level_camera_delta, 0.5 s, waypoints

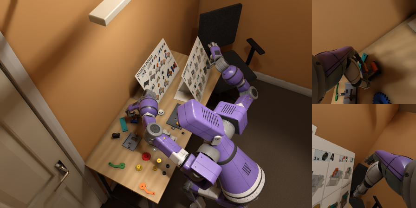R 365 1256 1330, -7 77 64, -8 -64 76, 96, tips 15 -12 123, 21 106 124, 4 106 125, -13 107 122. L -176 1452 926, -4 95 -32, 99 0 -11, 23, tips 17 -20 107, 17 -73 108, 7 -43 74, -10 -40 65. Base. Camera 1495, -1 82 58, 100 2 0

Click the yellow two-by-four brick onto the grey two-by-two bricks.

Rt500500500i500500500m500500500r500500500 L500486498500500500501t500500500i500500500m500500500r500500501
